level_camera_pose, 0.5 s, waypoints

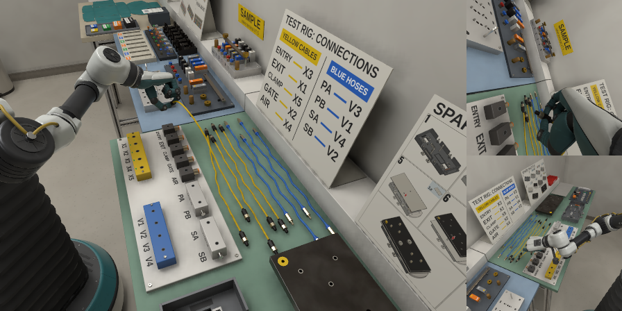R -173 499 822, 48 86 -16, 58 -17 80, 1, tips 17 36 104, 19 58 107, 7 45 62, -10 43 56, -22 42 51. Base. Camera 1480, 0 64 77, 100 0 0
R457625456548586484558483580001t500500500i500500500m500500500r500500500l500500500 B500500500

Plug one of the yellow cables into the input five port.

R444626427582545465544490589000t504518489i504482487m500499501
